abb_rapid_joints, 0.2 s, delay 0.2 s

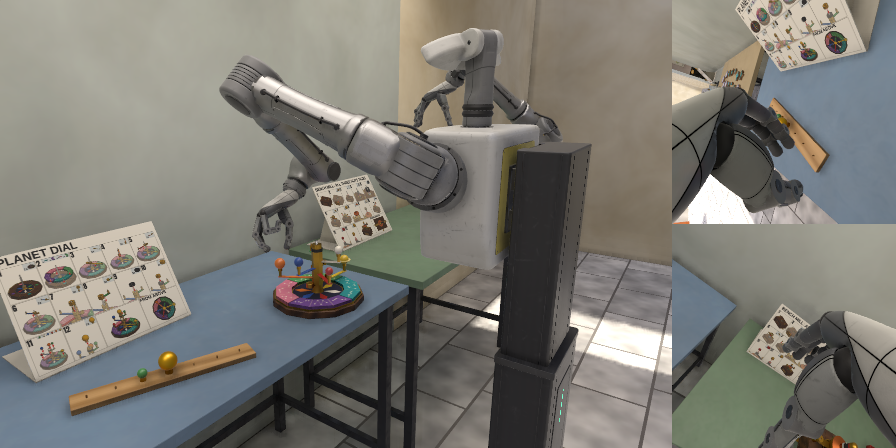R joints -8 90 58 122 98 -100 31, 408 -525 521, 0 0 -100, 100 0 0, 104, tips 9 -10 133, 25 112 135, 7 113 135, -11 113 131. L joints 112 37 -113 120 99 -93 143, 521 154 234, -34 23 -91, -56 -83 0, 36, tips 14 -24 134, 26 -77 135, 7 -77 135, -11 -43 71. Torso joints 790. Base. Camera -329 1010 611, 58 -77 -26, -80 -60 -1
T_ROB_R: MoveAbsJ [-8.4,89.7,57.6,122.1,98.0,-99.8,30.9], vmax, fine, tool0;
T_ROB_R: g_MoveTo 103.7;
T_ROB_R: Set_thumb [8.8,-9.9,133.1];
T_ROB_R: Set_index [24.9,112.3,134.9];
T_ROB_R: Set_middle [6.5,112.7,135.3];
T_ROB_R: Set_ring [-11.4,113.1,131.3];
T_ROB_L: MoveAbsJ [111.8,36.8,-113.2,120.0,98.8,-93.1,142.6], vmax, fine, tool0;
T_ROB_L: g_MoveTo 36.1;
T_ROB_L: Set_thumb [14.3,-24.4,134.0];
T_ROB_L: Set_index [25.6,-76.6,135.3];
T_ROB_L: Set_middle [7.2,-76.8,135.1];
T_ROB_L: Set_ring [-10.7,-43.2,71.1];
Set_torso [789.9];
Set_base [0.0,0.0,0.0];

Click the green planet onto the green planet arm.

T_ROB_R: MoveAbsJ [-8.5,89.6,57.6,122.1,97.8,-99.7,30.8], vmax, fine, tool0;
T_ROB_L: MoveAbsJ [106.2,48.4,-118.9,119.0,94.8,-92.4,144.0], vmax, fine, tool0;
T_ROB_L: g_MoveTo 36.2;
T_ROB_L: Set_thumb [13.8,-23.9,133.5];
T_ROB_L: Set_index [25.7,-76.4,135.1];
T_ROB_L: Set_ring [-10.7,-43.2,70.7];
Set_torso [790.8];
